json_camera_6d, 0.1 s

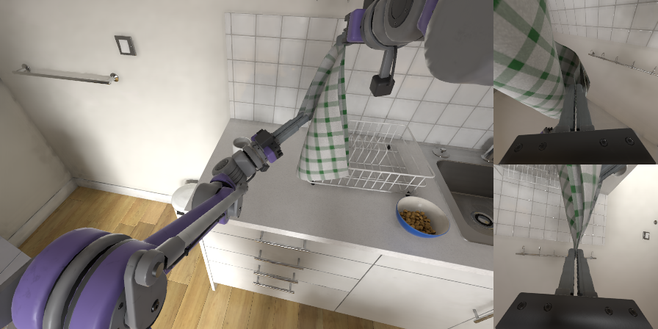R 190 -240 461, 1 -34 94, -100 -1 1, 4. L 145 -119 618, 79 -61 3, -51 -64 58, 2. Camera 707, 0 -72 -69
{"right": {"position": [0.190, -0.240, 0.461], "rotation": [-0.010, 0.942, 0.337, -1.000, -0.013, 0.008], "gripper": 0.004}, "left": {"position": [0.145, -0.119, 0.618], "rotation": [0.331, 0.472, 0.817, -0.514, -0.636, 0.575], "gripper": 0.002}}

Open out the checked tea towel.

{"right": {"position": [0.190, -0.240, 0.461], "rotation": [-0.009, 0.941, 0.337, -1.000, -0.013, 0.008], "gripper": 0.006}, "left": {"position": [0.145, -0.119, 0.618], "rotation": [0.331, 0.472, 0.817, -0.514, -0.636, 0.575], "gripper": 0.000}}
